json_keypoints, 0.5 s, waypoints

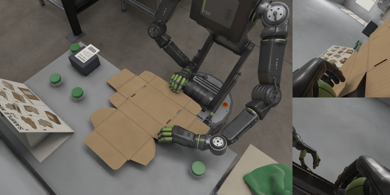R 363 14 771, 95 21 -24, 25 0 97, 0, tips 15 39 123, 20 53 125, 3 55 125, -13 56 120, -28 51 109. L 623 145 832, 42 -53 -74, -11 78 -62, 29, tips 15 -29 122, 21 -71 124, 4 -75 124, -13 -74 122, -28 -76 110. Base. Camera 959 356 1801, -38 -36 -85, -66 75 -2
{"right": {"points": [249.7, -10.6, 800.0, 361.0, 14.3, 761.3, 365.9, 14.4, 780.7], "thumb": [14.9, 39.2, 123.5], "index": [20.5, 52.7, 125.1], "middle": [3.3, 55.1, 125.1], "ring": [-12.6, 55.6, 120.3], "little": [-28.0, 50.5, 109.3]}, "left": {"points": [572.3, 207.9, 920.5, 619.7, 163.9, 816.5, 625.3, 125.8, 846.7], "thumb": [15.5, -28.9, 122.2], "index": [21.0, -70.6, 124.4], "middle": [4.0, -75.1, 124.3], "ring": [-12.7, -73.8, 121.7], "little": [-27.9, -75.5, 109.5]}, "base": [0.0, 0.0, 0.000]}

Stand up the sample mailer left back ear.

{"right": {"points": [250.4, -11.0, 807.8, 360.1, 14.2, 765.2, 365.8, 14.2, 784.4], "thumb": [17.9, 59.0, 115.2], "index": [19.8, 40.2, 119.6], "middle": [3.9, 48.9, 122.4], "ring": [-12.6, 55.3, 120.2], "little": [-27.9, 50.0, 109.6]}, "left": {"points": [571.6, 207.4, 922.6, 621.4, 152.8, 827.5, 623.9, 137.3, 839.9], "thumb": [17.0, -46.2, 118.2], "index": [21.0, -58.0, 122.4], "middle": [4.0, -63.7, 123.0], "ring": [-12.6, -64.6, 121.7], "little": [-28.0, -66.7, 109.5]}, "base": [0.0, -0.1, 0.000]}
